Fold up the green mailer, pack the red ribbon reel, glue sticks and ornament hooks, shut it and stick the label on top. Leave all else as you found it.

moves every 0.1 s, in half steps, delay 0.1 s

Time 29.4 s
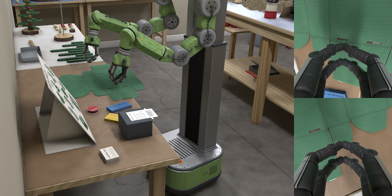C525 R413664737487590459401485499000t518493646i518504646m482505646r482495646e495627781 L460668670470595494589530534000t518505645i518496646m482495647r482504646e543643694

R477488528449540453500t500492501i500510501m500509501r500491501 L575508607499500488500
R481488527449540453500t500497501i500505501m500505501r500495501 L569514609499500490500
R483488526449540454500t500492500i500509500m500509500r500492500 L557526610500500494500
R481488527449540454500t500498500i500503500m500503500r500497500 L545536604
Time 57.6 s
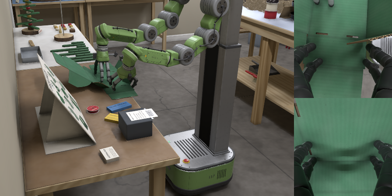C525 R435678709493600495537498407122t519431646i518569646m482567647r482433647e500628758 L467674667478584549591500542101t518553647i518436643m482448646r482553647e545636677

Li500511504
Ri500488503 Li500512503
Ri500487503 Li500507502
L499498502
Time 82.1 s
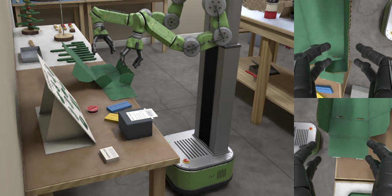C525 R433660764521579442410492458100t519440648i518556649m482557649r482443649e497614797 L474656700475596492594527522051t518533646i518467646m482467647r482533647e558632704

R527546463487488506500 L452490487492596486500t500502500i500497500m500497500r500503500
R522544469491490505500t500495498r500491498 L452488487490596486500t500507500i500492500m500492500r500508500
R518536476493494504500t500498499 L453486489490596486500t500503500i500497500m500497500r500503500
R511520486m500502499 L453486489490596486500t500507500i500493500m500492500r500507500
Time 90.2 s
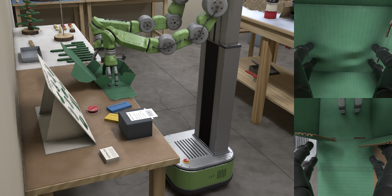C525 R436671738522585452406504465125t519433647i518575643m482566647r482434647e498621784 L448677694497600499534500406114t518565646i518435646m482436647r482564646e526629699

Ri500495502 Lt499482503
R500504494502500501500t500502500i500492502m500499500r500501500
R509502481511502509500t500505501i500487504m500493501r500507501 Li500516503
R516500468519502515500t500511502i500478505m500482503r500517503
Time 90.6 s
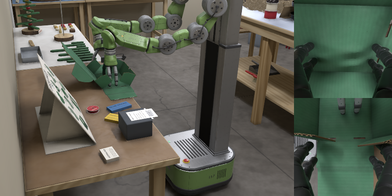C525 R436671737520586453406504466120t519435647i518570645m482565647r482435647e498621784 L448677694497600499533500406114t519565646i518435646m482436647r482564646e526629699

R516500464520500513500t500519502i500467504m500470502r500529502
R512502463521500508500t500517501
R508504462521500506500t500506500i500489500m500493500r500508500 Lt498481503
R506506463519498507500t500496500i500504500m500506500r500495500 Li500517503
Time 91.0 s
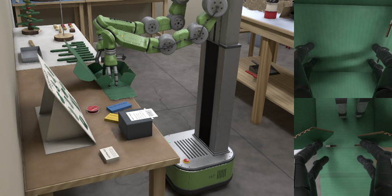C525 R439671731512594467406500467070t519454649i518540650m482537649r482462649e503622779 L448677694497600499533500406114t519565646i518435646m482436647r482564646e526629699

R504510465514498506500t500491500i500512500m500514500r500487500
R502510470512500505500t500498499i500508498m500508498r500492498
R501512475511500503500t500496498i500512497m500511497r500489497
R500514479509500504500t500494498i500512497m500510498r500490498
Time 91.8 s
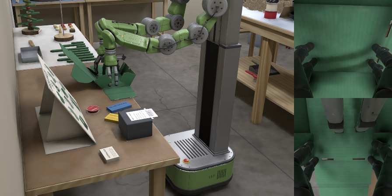C525 R441675722507598480406500467121t518431646i518568646m482565647r482435647e504622770 L448677694497600499533500406114t518565647i518435646m482436647r482564646e526629699

R496498507495500497500t500497499i500504499m500501500r500500499 Li500519503
R494494521488500495500t500497499r500499500
R489496533481500493500t500493499i500506500m500507500r500493500
R483498541476500490500t500497500i500502500m500503500r500496500 Lt498480502
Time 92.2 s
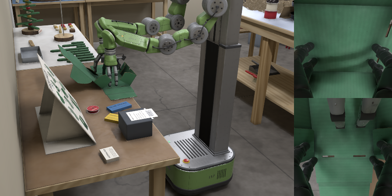C525 R440673725509596474406500467126t518427644i518575645m482567647r482433646e504622773 L448677694497600499533500406114t519565647i518435646m482436647r482564646e526629699

R480504545471500488500t500496499i500505499m500507499r500493499 Lt498479502i500520503
R479510544466500485500t500499501i500503500m500504500r500496500
R471516529464500485500t500495498i500506498m500509497r500491497
R463518515467500487500t500494497i500504497m500509495r500491495
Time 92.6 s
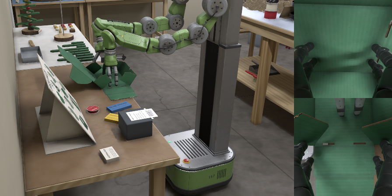C525 R437674734517586453406501467126t518422644i518580644m482575646r482426646e501623781 L448677694497600499534500406114t518564646i518435646m482436647r482564646e526629699

R474514505479500492500t500495497 Lt499479503i500521503
Ri500501498
R499502498r500498499
Li500521503
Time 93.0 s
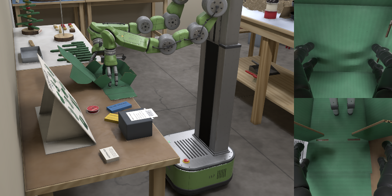C525 R433676736521578442406501466126t518417641i518583641m482583641r482418641e495623785 L448677694497600499533500406113t518565646i518435646m482436647r482564646e526629699

hold
hold
R493502498 Li500522503
R474502497497492497500t500497498i500503498m500503498r500497498
R458502493494484493500 Lt499478503
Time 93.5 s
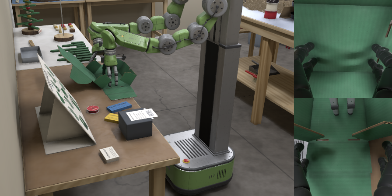C525 R433675736521579442406501466126t518417641i518583641m482583641r482417641e495622785 L448677694497600499533500406113t518565646i518435646m482436647r482564646e526629699

R465502481496486495500
R481504472499492498500t500498499i500502499m500502499r500498499
R495504468500496500500t500495496i500506496m500506496r500494496
R505502474501496502500t500498499i500502499m500502499r500498499
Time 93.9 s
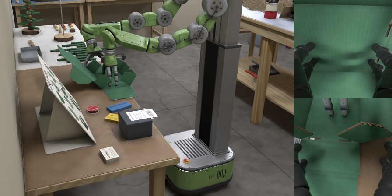C525 R427676732530576442410503457126t518414639i518586639m482586639r482414639e482615782 L448677694497600499533500406113t519565646i518436646m482436647r482564646e526629699

R523504487500494500500t500494495i500507495m500506495r500493495
R539508499496494499500t500499499i500501499m500501499r500499499
R547516505492498507500t500494494i500506495m500507495r500493495e561552515
R547522505489502512500t500491492i500510493m500511493r500489493 Lt498478503
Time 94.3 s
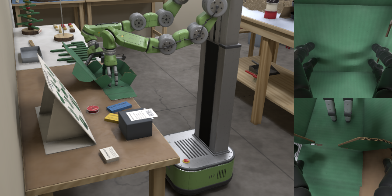C525 R431676730532575442411502454126t518408635i518594634m482591636r482409636e486617781 L448677694497600499533500406113t519565646i518436646m482436647r482564646e526629699

R537522499487506512500i500511493
R524522491487510512500t500499500i500505497m500501500r500499499
R514514483494514508500i500498501m500497502
R509508481499516502500t500503502m500497502r500502501 Li500521503
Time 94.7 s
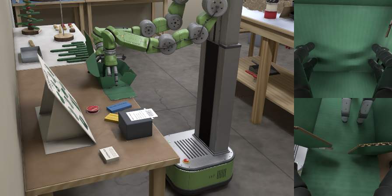C525 R439680730521572434409489460126t518401628i518606625m482600630r482399630e501629785 L448677694497600499533500406112t518565646i518436646m482436647r482564646e526629699

R504500484498510494500t500506505i500499501m500495502r500506503 Li500521504
R499494490497502488500t500507505m500495502r500506503
R495488491495500485500t501500500i500501500m500495503r500506503
R494482493497500482500t501501501i500497502m500499501r500501501
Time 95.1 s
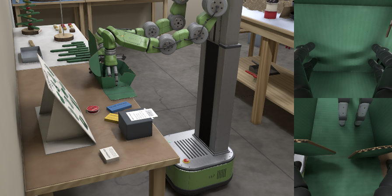C525 R440679728517570431406490468126t518406633i518603628m482593634r482407634e505631786 L448677694496600499533501406112t518565646i518436647m482436647r482564646e526629699

R494484495497500484500t501504503i500491507m500494504r500506504
R493488496497500488500t500507504m500493504r500506504
R495492497t500507504m500492504r500507504
Rt500505503i500495503r500505503
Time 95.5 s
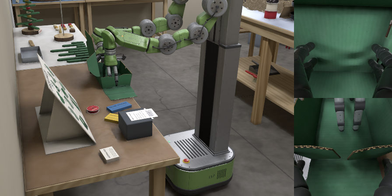C525 R439676728524565428405499468126t518409635i518598632m482588637r482412637e499627786 L448677694497600499533501406112t518564647i518436647m482436647r482564646e526629699

Rm500496502r500504502 Lt499478503
Rt500504502i500495503m500496502r500505502
Rt500506503i500494504m500494503r500506503 Lt499478504
Rt500506504i500493504m500494503r500507503 Li500521503
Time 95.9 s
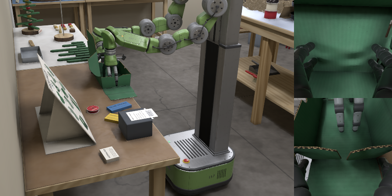C525 R439675728525565428405500468126t518413637i518595634m482582640r482418640e499627786 L448677694497600499533501406112t518564647i518436647m482436647r482564646e526629699

Rt501506503i500493504m500493503r500507503
Rt501514508i500484508m500486506r500513506
Rt500512507i500487507m500489505r500510505 Lt499479503
R498504494t500507505i500492504m500494504r500507504
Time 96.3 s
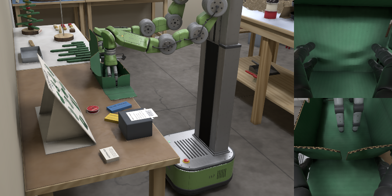C525 R439675728525565428405500468126t518419641i518589637m482574644r482425644e499627786 L448677694497600499533500406112t518564647i518437647m482436647r482564646e526628699

Rt500503502i500498502m500499502r500502502 Li500520502
Rt500503502m500501501r500500501 L506530498t499479502
Ri500499501m500502500r500499500 L506512498t499482502i500516502r500498500
R500506492499500498500t500503502m500504499r500498500 L504492499t500490500i500508500m500504499r500495500
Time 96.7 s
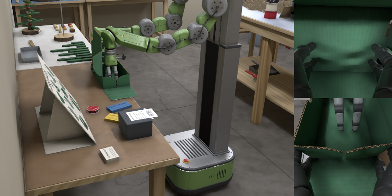C525 R439675728524565428405500468126t518418643i518587639m482572647r482426646e499627786 L448677694497600499533500406104t518562648i518442647m482436647r482564646e526628699

Rm500504498r500498499 L504470499t501497499i500500499r500494500
Ri500499500r500497498 L508432498500498506500t501498498i500500498m500509499r500490500
Rm500504498 L517400495497498505500t500496499i500503499m500512500r500487500
R506504500r500496499 L528404483504484499500t500494499i500510499m500513500r500487500
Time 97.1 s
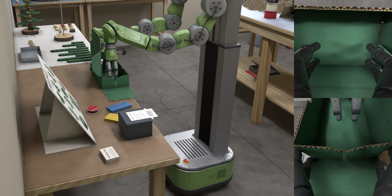C525 R438675727525564428405500467126t518418643i518588638m482574646r482426646e499627786 L448667693494600500533502406089t519553647i518448647m482443646r482555646e527627699

Rt500502501 L540426465517462493500t500494500i500505500m500513500r500489500
L547456449531440487500t500494500i500505500m500506500r500495500
Rr500500499 L553482439540424480500t500494500i500505500m500505500r500496500
Rm500502499 L555494438546416478500t500501500i500508500m500508500r500492500
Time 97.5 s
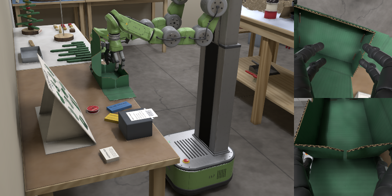C525 R439675727525564428406500467126t518420643i518589637m482576645r482422645e499627786 L457653685498599514563512423074t518545647i518455646m482456646r482544646e530616693

L557498437546414478500t500504500i500501500m500501500r500499500
Rr500499500 L557498439546414478500t500499500i500501500m500501500r500499500
L558498441546416478500t500495500i500505500m500505500r500495500
L558500441546416480500t500487499i500518498m500518498r500482498e554506457
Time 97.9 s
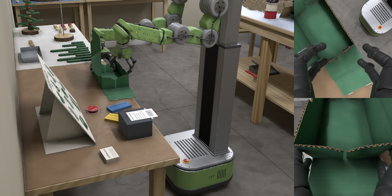C525 R439675727525564428405500467126t518419643i518588637m482576645r482422644e499627786 L468652672494589545597515483070t518545647i518459646m482459646r482540646e539608681

L560506441547418482500t500498500i500501500m500501500r500499500e561528467
Re498500499 L570530448541430492500t500498500i500497500m500496500e576546488
L582554459530444504500t500499500i500495501m500494501r500506501
L592568467524454510500t500499500i500497500m500496500r500504500
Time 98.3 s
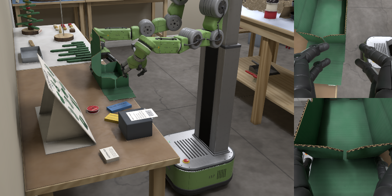C525 R439675727525564428405500467126t518419643i518589637m482576645r482422644e499627786 L482656660470572562591502542059t518539647i518464646m482464646r482536646e555613675

L593570470523458514500
L581578476519464513500t500501500i500498500
L561590482513472509500
L534600488509482504500
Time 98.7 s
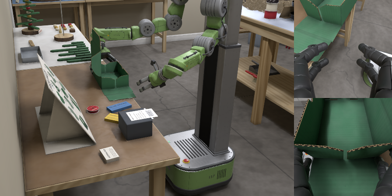C525 R439675727525564428405500467126t518419643i518589637m482577644r482422644e499627786 L500672653445559559574502568060t518538646i518462646m482461646r482539646e573625682

L508606493
L476578497
L448534499
L452508501
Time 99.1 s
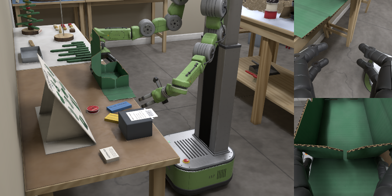C525 R439675727525565428405500468126t518419643i518589637m482577644r482422644e499627786 L499691651441556558570500571060t518538646i518462646m482461646r482539646e574634681

L478500502
hold
hold
hold
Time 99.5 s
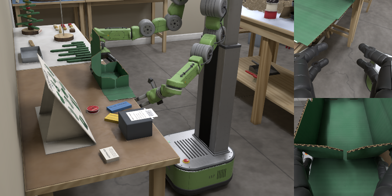C525 R439675727525564428405500468126t518419643i518589637m482577644r482422644e499627786 L494691652441557558570500571060t518538646i518462646m482461646r482539646e571634679

hold
hold
L499498502
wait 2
R498504499i500498502
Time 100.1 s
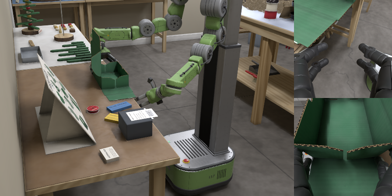C525 R439675727525564428405500468126t518419643i518589637m482577644r482422644e499627786 L494691652441557558570500571060t518538646i518462646m482461646r482539646e571634679

R496506495t500501500i500499501
Rt500500499i500500499
R499504498t500499499i500501499m500501499r500499499
Rt500498499i500502498m500502498r500498498
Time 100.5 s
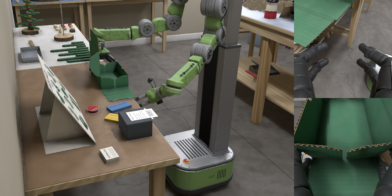C525 R438676727525564428405500468126t518418642i518590636m482577644r482421644e498627786 L494691652441557558570500571060t518538646i518462646m482461646r482539646e571634679

Rt500498499i500502498m500504498r500497498
Rt500497498i500504498m500506497r500496498
Rt500490492i500511494m500515491r500488492
Rt500489491i500512492m500518488
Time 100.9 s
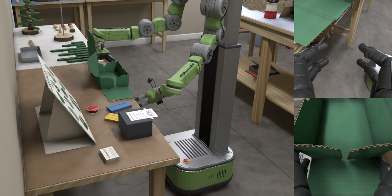C525 R438676726525565428405500468126t518414640i518595633m482580642r482417642e498627785 L494691652441557558570500571060t518538646i518462646m482461646r482539646e571634679

Rt500491492i500508493m500517488
Rt500497497m500505496
Rt500502501i500501500m500499501r500502502
R503496503t500507505i500496503m500493504r500509505
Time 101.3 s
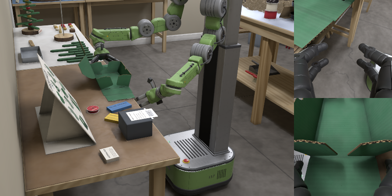C525 R438676726525565428405501468126t518404631i518602629m482593634r482408635e498627785 L494691652441557558570500571060t518538646i518462646m482461646r482539646e571634679

R506496505t500511507i500488509m500487507r500515507
R506496505t500511507i500484511m500484508r500517507
R503496503i500490507m500488506
Rt500506504i500493504m500494503r500505503
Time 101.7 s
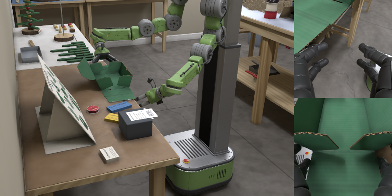C525 R438676727525565428405501468126t518415638i518594635m482580641r482422642e499627786 L494691652441557558570500571060t518538646i518462646m482461646r482539646e571634679

Rt500498499i500490504m500504498r500495498
Rt500496497i500493502m500507496r500491496
Rt500494497i500497501m500509496r500490495
Rt500499500i500499501m500506498r500493497
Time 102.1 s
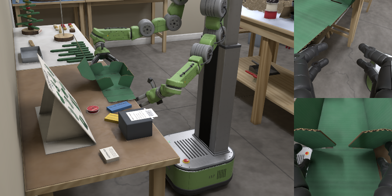C525 R438676727525565428405501468126t518414638i518586638m482582640r482418640e499627786 L494691652441557558570500571060t518538646i518462646m482461646r482539646e571634679

Rt500495497i500506497m500508495r500491495
R502498501i500506497m500507496
Ri500505497
Rt500498499
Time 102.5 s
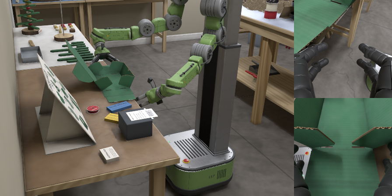C525 R439676727525565428405501468126t518409635i518591636m482591635r482409635e499627786 L494691652441557558570500571060t518538646i518462646m482461646r482539646e571634679

hold
hold
R501498504 L504498501
R500498513 L525498501
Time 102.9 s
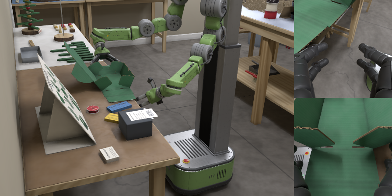C525 R438676727525565428405501468126t518407634i518593635m482593635r482408635e499627786 L494691652441557558570500571060t518538646i518462646m482461646r482539646e571634679

R495498520502500499500t500503502i500498500m500498500r500502501 L544490502t500499500i500501500m500501500r500499500
R490496515507498502500i500499501m500499501 L542448500
R483496507509496504500t500506504i500494504m500494504r500507504 L523406500498504501500t500498500m500502500r500498500
R482496501511496503500t500504503i500496503m500496503r500504503 L489392499493516496500t500496500i500506500m500506500r500494500
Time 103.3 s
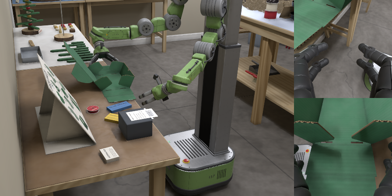C525 R437675730525567430406501467126t518410636i518591635m482592635r482409636e497626786 L501683651441557557570501572059t518538646i518462646m482462646r482538646e574632682

R479496500511496503500t500502501i500496502m500496502r500503502 L456398500487530491500t500498500i500502500m500502500r500498500
R479498498511496503500t500505502i500491504m500491504r500508504 L428406502484542488500t500495499i500507499m500506499r500493499
R481496499511498503500t500503502i500497502m500497502r500503502 L412412505480548487500t500489498i500515497m500515497r500485497
R490496501507498504500t500501501i500498502m500497502r500502502 L407418509472556489500t500498500i500503500m500503500r500497500
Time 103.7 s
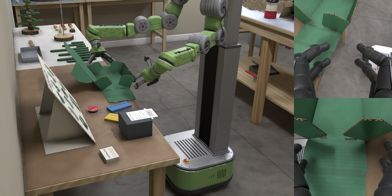C525 R432675730526573437407502464126t518415639i518583640m482584639r482416640e492622784 L490662652460567563585502552049t518533646i518468646m482467646r482532646e566621676

Rt500504502i500493503m500493503r500507503 L414426513467564495500t500493499i500509499m500509499r500491499
Rt500498499i500502499m500503499r500498499 L433446520462574507500t500503501i500495502m500495502r500505502
Rt500502501i500497502m500497502r500504502 L452468527458580519500t500500501i500497501m500498501r500502501
Rt500498500i500504499m500504499r500496499 L461482530457582523500i500496501
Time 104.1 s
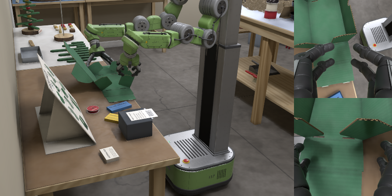C525 R431675730526575439407502463126t518416640i518582641m482582641r482418641e491621783 L474650655492583556600510501039t518528646i518473646m482473646r482527646e543605668

Rt500501501i500498501m500498501r500502501 L463488532457584523500t500498500i500501500m500501500r500499500
Rt500499500i500502499m500502499r500497499e496496499 L463492532459584523500t500496499i500507499m500506499r500494499e463508544
R502498499i500502499e496494499 L463492532459584523500t500498500i500502500m500501500r500498500e475508549
L466494533459584523500t500496499i500505499m500505499r500494499
